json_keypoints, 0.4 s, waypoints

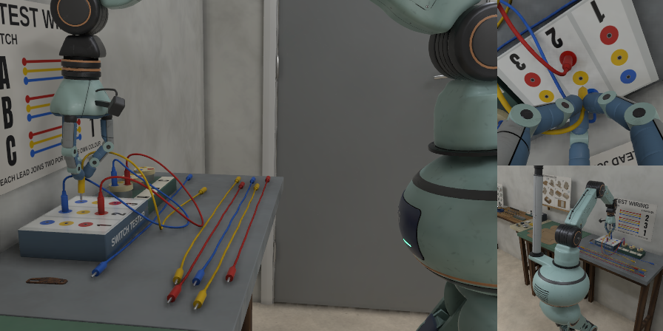R 605 110 118, 5 0 -100, 87 49 5, 0, tips 0 -6 146, 9 6 146, -6 3 145. Base. Camera 224 885 308, 13 -97 -22, -99 -14 0
{"arm": {"points": [598.0, 110.2, 238.2, 595.8, 105.4, 117.9, 613.4, 115.3, 118.9], "thumb": [0.0, -6.1, 146.3], "index": [9.5, 6.4, 146.3], "middle": [-6.4, 2.6, 145.4]}, "base": [0.0, 0.0, 0.000]}

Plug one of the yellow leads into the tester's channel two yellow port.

{"arm": {"points": [591.9, 111.6, 223.3, 588.8, 106.2, 103.0, 608.1, 117.1, 104.0], "thumb": [0.0, 7.6, 138.4], "index": [-7.5, -4.7, 135.3], "middle": [9.5, -5.2, 134.6]}, "base": [-0.6, 0.2, 0.000]}
